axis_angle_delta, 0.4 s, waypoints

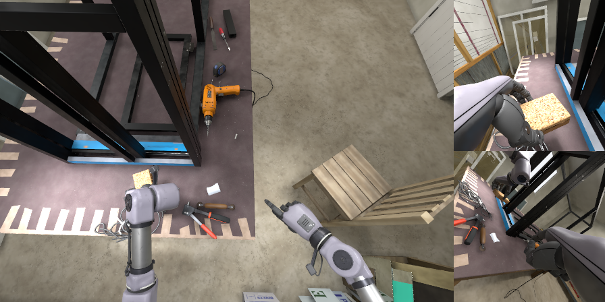R 271 -190 192, 39 14 -91, 61 70 37, 0, tips 33 78 95, 26 111 121, 5 40 64, -11 38 58, -27 36 54. L 358 302 165, 40 13 -91, 33 -94 1, 57, tips 15 -10 125, 24 -82 125, 5 -82 125, -14 -82 122, -34 -76 110. Base. Camera 216 -1 908, 36 0 -93, -1 -100 0

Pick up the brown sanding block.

right position: 0.0 0.1 0.0; thumb: 0.0 0.1 0.0; index: 0.0 0.0 0.0; middle: 0.0 0.0 0.0; ring: 0.0 0.0 0.0; little: 0.0 0.0 0.0
left position: 0.0 0.1 0.0; rotation: 0.86 0.45 0.24 0.1; gripper: 4.2; thumb: 0.1 -1.7 -0.2; index: -0.1 1.2 -0.1; middle: 0.0 0.5 -0.1; ring: 0.0 0.3 0.0; little: 0.0 0.0 0.0
base: 2.1 11.6 9.3
